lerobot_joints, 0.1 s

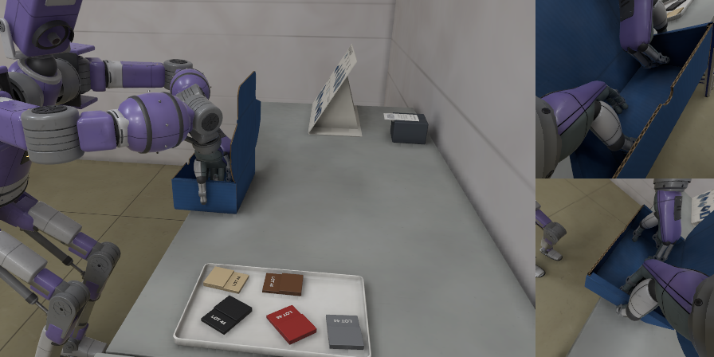R joints 129 36 -94 82 106 -74 -44, 569 -123 813, -1 -31 -95, 2 95 -31, 7, tips 15 31 124, 24 53 125, 6 53 125, -10 40 65. L joints 121 39 -90 109 57 -62 49, 565 40 797, 0 -1 -100, -88 47 -1, 60, tips 16 -9 124, 24 -84 125, 6 -83 124, -10 -41 60. Torso joints 260. Base. Camera 849 -1053 1300, -13 90 -41, 99 14 1
{"right_j1.pos": 129.1, "right_j2.pos": 35.5, "right_j3.pos": -93.7, "right_j4.pos": 82.0, "right_j5.pos": 105.6, "right_j6.pos": -74.3, "right_j7.pos": -44.4, "right_grip.pos": 7, "right_thumb_x.pos": 14.8, "right_thumb_y.pos": 31.2, "right_thumb_z.pos": 124.1, "right_index_x.pos": 23.7, "right_index_y.pos": 52.9, "right_index_z.pos": 125.4, "right_middle_x.pos": 6.2, "right_middle_y.pos": 53.1, "right_middle_z.pos": 124.7, "right_ring_x.pos": -9.7, "right_ring_y.pos": 40.2, "right_ring_z.pos": 65.4, "left_j1.pos": 120.5, "left_j2.pos": 38.7, "left_j3.pos": -89.6, "left_j4.pos": 108.7, "left_j5.pos": 57.4, "left_j6.pos": -61.6, "left_j7.pos": 49.4, "left_grip.pos": 62, "left_thumb_x.pos": 15.6, "left_thumb_y.pos": -8.8, "left_thumb_z.pos": 123.7, "left_index_x.pos": 23.7, "left_index_y.pos": -84.3, "left_index_z.pos": 125.0, "left_middle_x.pos": 6.4, "left_middle_y.pos": -82.6, "left_middle_z.pos": 124.4, "left_ring_x.pos": -9.9, "left_ring_y.pos": -40.8, "left_ring_z.pos": 60.4, "t1.pos": 260.2, "forward.pos": 0.0, "left.pos": 0.0, "turn_left.pos": 0.0}

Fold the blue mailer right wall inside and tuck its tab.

{"right_j1.pos": 129.0, "right_j2.pos": 35.1, "right_j3.pos": -93.7, "right_j4.pos": 81.4, "right_j5.pos": 105.7, "right_j6.pos": -74.5, "right_j7.pos": -44.6, "right_grip.pos": 0, "right_thumb_x.pos": 19.8, "right_thumb_y.pos": 68.4, "right_thumb_z.pos": 105.7, "right_index_x.pos": 19.1, "right_index_y.pos": 34.9, "right_index_z.pos": 115.7, "right_middle_x.pos": 4.5, "right_middle_y.pos": 36.4, "right_middle_z.pos": 114.1, "right_ring_x.pos": -9.7, "right_ring_y.pos": 40.2, "right_ring_z.pos": 63.0, "left_j1.pos": 119.0, "left_j2.pos": 38.8, "left_j3.pos": -90.6, "left_j4.pos": 108.5, "left_j5.pos": 55.5, "left_j6.pos": -60.5, "left_j7.pos": 49.8, "left_grip.pos": 61, "left_thumb_x.pos": 14.7, "left_thumb_y.pos": -10.9, "left_thumb_z.pos": 123.9, "left_index_x.pos": 23.7, "left_index_y.pos": -83.7, "left_index_z.pos": 125.7, "left_middle_x.pos": 6.4, "left_middle_y.pos": -84.0, "left_middle_z.pos": 125.0, "left_ring_x.pos": -9.9, "left_ring_y.pos": -40.7, "left_ring_z.pos": 61.9, "t1.pos": 259.6, "forward.pos": 0.1, "left.pos": 0.0, "turn_left.pos": 0.0}
